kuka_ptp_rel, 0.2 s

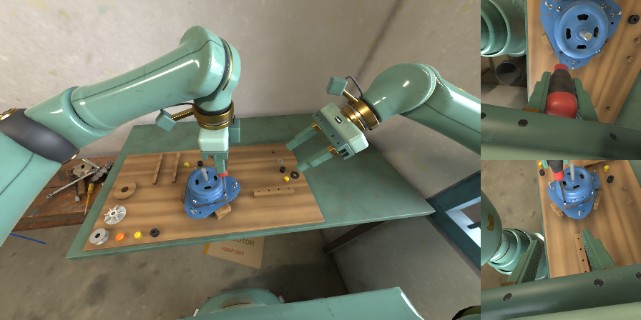R joints 74 67 -55 124 -87 81 -62, 401 -167 247, -1 71 -71, 100 1 -1, 58. L joints 95 13 -72 105 141 -136 -134, 414 9 229, 0 0 -100, 99 -11 0, 29. Torso joints 289. Base. Camera 163 -9 521, 65 -7 -75, -11 -99 0

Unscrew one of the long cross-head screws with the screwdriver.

R: PTP_REL {A1 -0.01, A2 0.00, A3 -0.01, A4 -0.05, A5 0.01, A6 0.01, A7 -0.05}
L: PTP_REL {A1 4.53, A2 1.28, A3 -4.65, A4 0.14, A5 -2.00, A6 8.18, A7 18.32}
L: GRIP(0.2)
